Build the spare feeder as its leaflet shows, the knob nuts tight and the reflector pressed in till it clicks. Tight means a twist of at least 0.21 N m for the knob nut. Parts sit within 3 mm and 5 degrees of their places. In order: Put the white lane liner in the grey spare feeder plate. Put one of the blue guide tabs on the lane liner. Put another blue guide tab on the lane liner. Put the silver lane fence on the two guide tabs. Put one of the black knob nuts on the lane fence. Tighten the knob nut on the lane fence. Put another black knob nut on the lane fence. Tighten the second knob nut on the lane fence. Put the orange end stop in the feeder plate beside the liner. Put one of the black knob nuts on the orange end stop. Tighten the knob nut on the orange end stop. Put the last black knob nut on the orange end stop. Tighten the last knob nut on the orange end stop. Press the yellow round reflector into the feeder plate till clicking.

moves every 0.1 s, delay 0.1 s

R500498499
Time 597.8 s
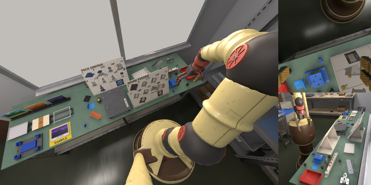C562 R591656355500600501401500487132e556528277

B503497500
B510489500
R500500500 B520479500
B528470500
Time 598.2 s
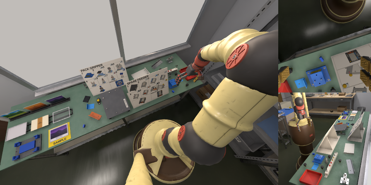C561 R592656357501600501401501487132e558528279

B534463500
B537460501
B536461501
B532466500
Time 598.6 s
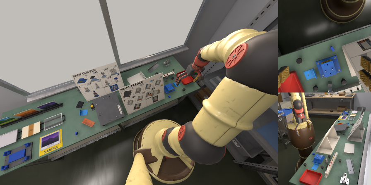C562 R591657355500600500401500487132e556528276

B525473500
B516483500
hold
hold
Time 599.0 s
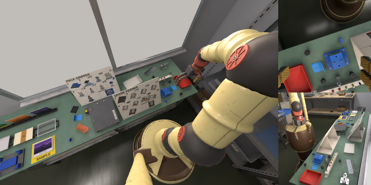C562 R590657354500600500401500487132e554528274

hold
hold
hold
hold
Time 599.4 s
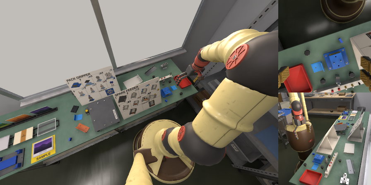C562 R591656356500600500401500487132e557528277

hold
hold
hold
hold
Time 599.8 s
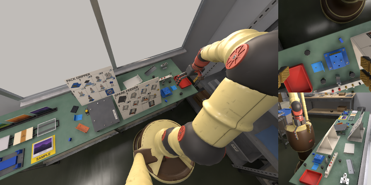C562 R591656355500600500401500487132e556528277

R495499504500499500496
R490499510500498500487
R483499517500498500500
R477497522500497500475
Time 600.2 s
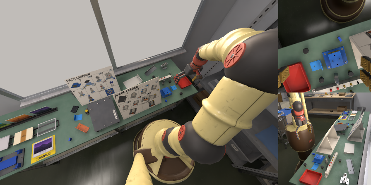C562 R588657360500600500401500485131e556529280

R469497529500496500500
R464498536501495500468
R462499539501495500500
R462499537501495501472
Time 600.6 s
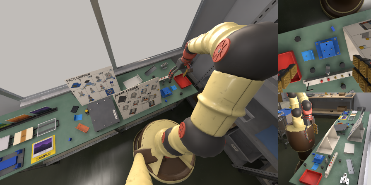C562 R574656374501600500402501479101e553531288

R463499535501494501500
R465498535501494501478
R466498537501495501500
R466499538501495501480
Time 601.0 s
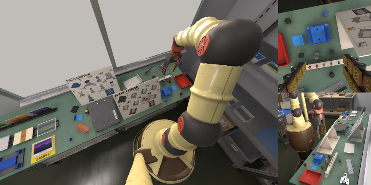C562 R559656390501600500404501471070e550535299

R465499538501495501500
R463499536501495501479
R462502534501495500500
R462508532500495500482
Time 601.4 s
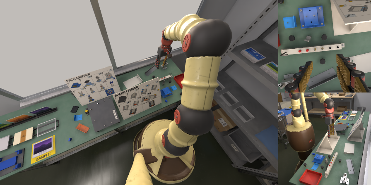C562 R543657405501600500407501464044e544541311

R461513530501494501500
R460516527501494501489
R460519521501495501500
R461522516501495501500
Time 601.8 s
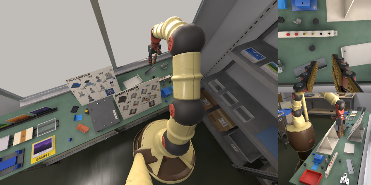C562 R527664417500600499410500457030e537550322

R462526510501495501500
R462531506501495501500
R465536504501495501500
R469540504501496500500
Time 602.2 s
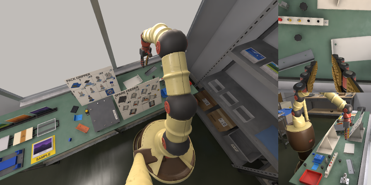C562 R511677421500600500413500450030e529559330

R478544504
R486547503501499501500
R495545502
R500540499
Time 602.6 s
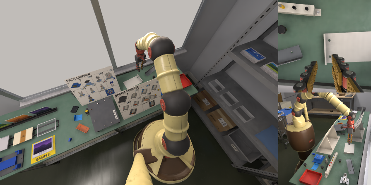C562 R503699423500600500414500448030e524570337

R503533498
R503527497
R502519498
R501513498
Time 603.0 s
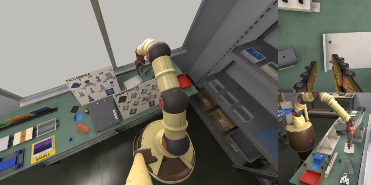C562 R503709422500600500414500449030e524577340

R501505500
hold
hold
hold
hold
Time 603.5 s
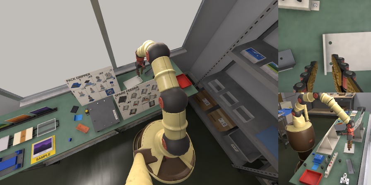C562 R503711423500600501414500449030e524578341

hold
R502497498
hold
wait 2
R501503499
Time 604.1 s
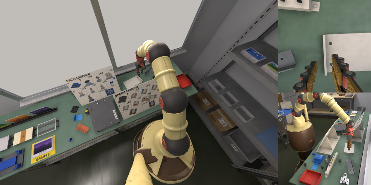C562 R504711422500600501414500449030e524577341

R501508499
R502514498
R502517499
R501521498
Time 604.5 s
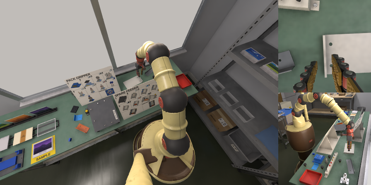C562 R504717422500600500414500449030e523581342

R500522498
R500520498
R500516499
R500510500
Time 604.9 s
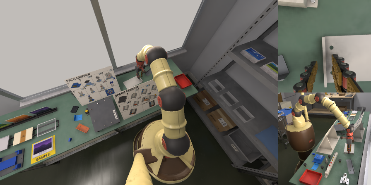C562 R504725422500600500414500449030e523587345

R501507499
R501502499
hold
hold
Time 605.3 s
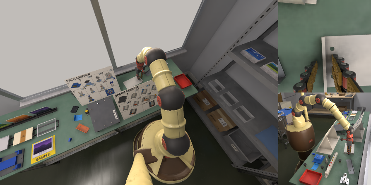C562 R503728422500600500414500449030e522588345

R501498499500500500470
hold
hold
hold
hold
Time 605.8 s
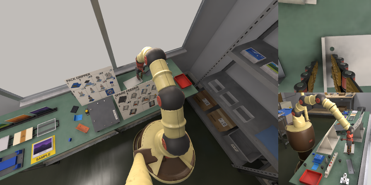C562 R503728422500600500414500449022e522588345

hold
hold
hold
hold
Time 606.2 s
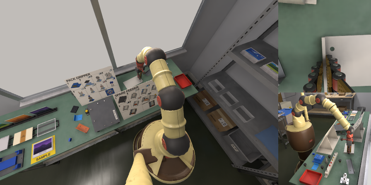C562 R503728422500600500414500449006e522588345

hold
hold
hold
R501492499
R502485499
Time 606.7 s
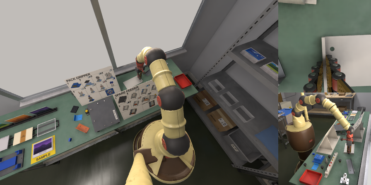C562 R504726422500600501414500449005e522588345

R501476499
R501470497
R502462493
R504457487
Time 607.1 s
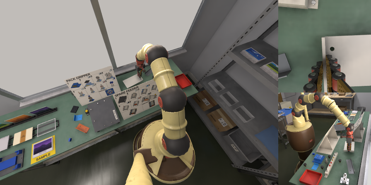C562 R504714420500600501414501449005e523579341

R505458478
R505463469
R504469465
R500471465
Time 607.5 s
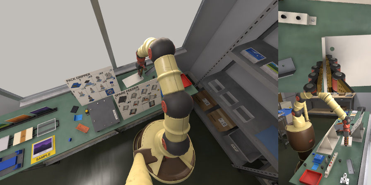C562 R505700410500600502414501449005e525564330

R492474464
R482477462
R472484465
R466490469
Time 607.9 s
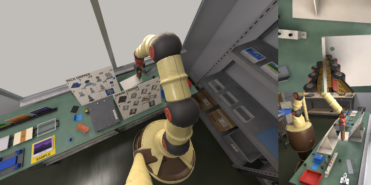C562 R498692395500600502414501449005e523554319

R462494475
R460495479
R460496478
R459496477
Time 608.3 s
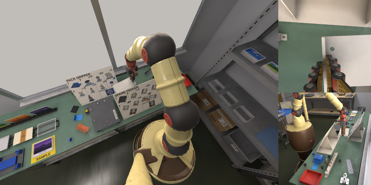C562 R482690386501600501414501449005e516552314

R460495477
R460494478
R458495478
R457498478500498501500
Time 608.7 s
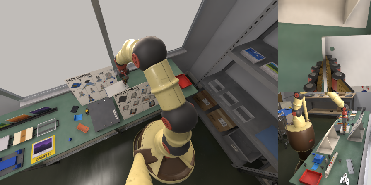C562 R464689377501600501414501449005e508552310

R462499481500493501500
R470497484501488501500
R476496486502484500500
R479497486503482500500
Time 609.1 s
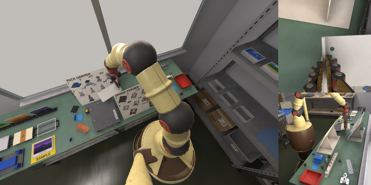C562 R449689369501600503425503433005e501552306

R479497486503482500500
R479497487503482500500
R477496487502481500500
R477496487502481500500
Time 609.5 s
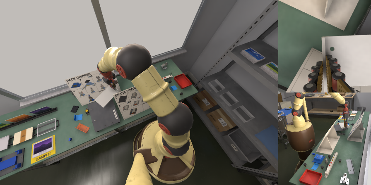C562 R440688365501600507443506418005e497552302

R478496486503482500500
R479496484503482500500
R481496483502482500500
R482496483502481500500
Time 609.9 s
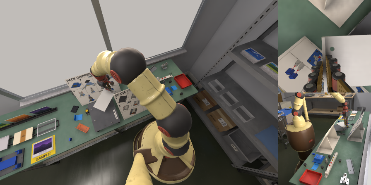C562 R431687359499599511468510406005e493552298

R482497484503481500500
R482497484503482500500
R482498481502482499500
R483498479502482499500
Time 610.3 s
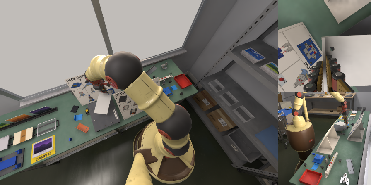C562 R423687352497599515494514401005e490552293

R485498478503482500500
R488498477503481500500
R488497477502481500500
R487498478502482499500
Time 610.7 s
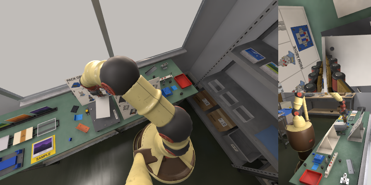C562 R417687343493598518521519404005e489551288

R488503482502484499500
R491510487502488500500
R495516493500493500500
R498518499
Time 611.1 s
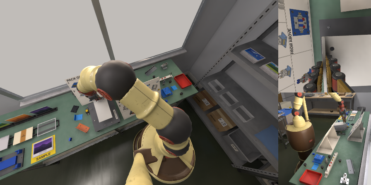C562 R412692338491598519539521410005e485553287

R499515502
R500512502500500501500
R501505500
hold
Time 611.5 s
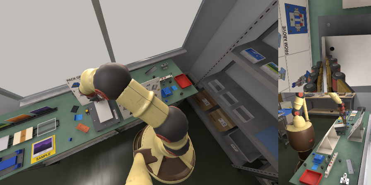C562 R412698339491598518539521410005e483556288

hold
hold
R500500500
R500502501500500499500
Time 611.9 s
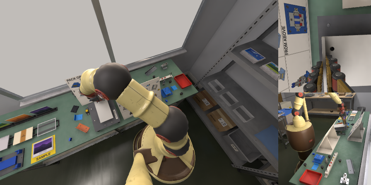C562 R411698339490598518539521410005e483556288

R500504501
R500504501501500500500
R500504501
R500503501
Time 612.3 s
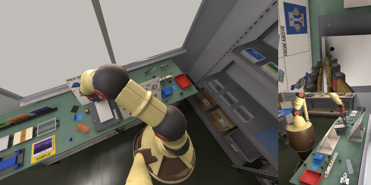C562 R411700340491598519539521410005e481558289

R500502501
R500501500
hold
hold
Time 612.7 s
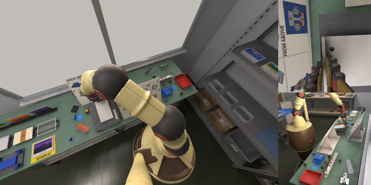C562 R411702340491598519539521410005e481559289

R501498499500500499500
hold
R501498499
hold
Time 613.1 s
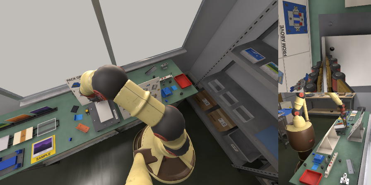C562 R411702340492598519539521410005e480559290

R502498499
R502499500
R502501500
R502502499
R501502499
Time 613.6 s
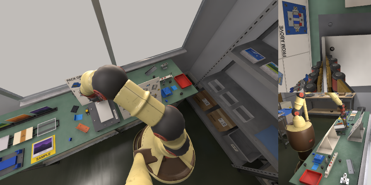C562 R411703340492598519539521410005e480560290

R501502500
R501503500
R501502500
R501501500
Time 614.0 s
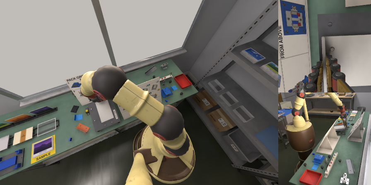C562 R411705340492598519539521410005e479561290

R501500500
hold
R501500500
hold
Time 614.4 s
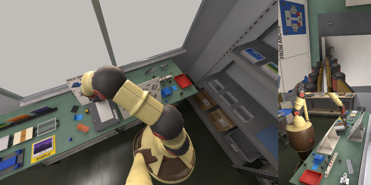C562 R411705341492598519539521410005e479561291

hold
R501500499501501500518
hold
hold
hold
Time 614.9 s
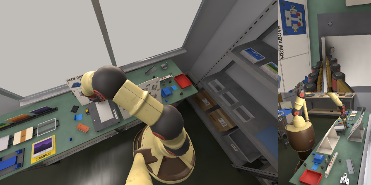C562 R410705341491598519539521410005e479562291

hold
hold
R502499499500500500500
hold
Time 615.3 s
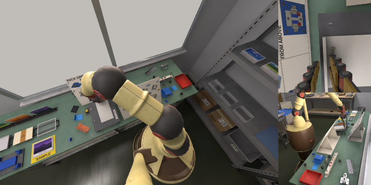C562 R410705341492598520539521410024e479562291

R502499499
hold
hold
R503492497
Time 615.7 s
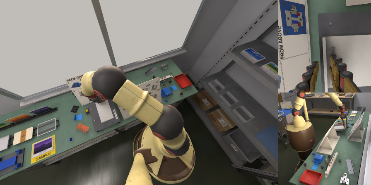C562 R411705341491598519539521410024e479562291

R504484495
R502474493500499500500
R499471491500496499500
R487478488499490499500
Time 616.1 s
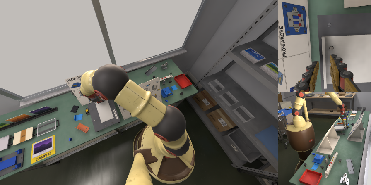C562 R411699339492598519540521411024e482556288

R476489484498485498500
R470499483498482497500
R469502483499482497500
R469502483499482497500
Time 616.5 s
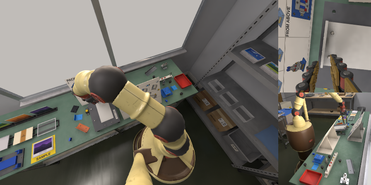C562 R399696332491599515562517423024e477559286

R470500483498481498500
R469499483498481498500
R470500483498482498500
R469501482498482498500
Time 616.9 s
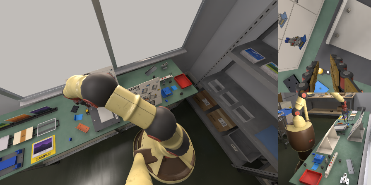C562 R387696326492599511579513440024e469565285

R469502482498481498500
R468501483499481498500
R467501483499482498500
R467501483498482499500
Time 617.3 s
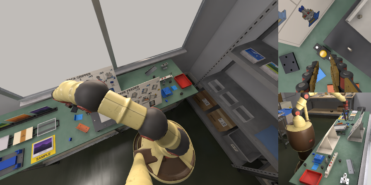C562 R374698319494600507593508463024e461574283

R468501483498482499500
R470501483498482498500
R471502481498482498500
R472506481498481498500
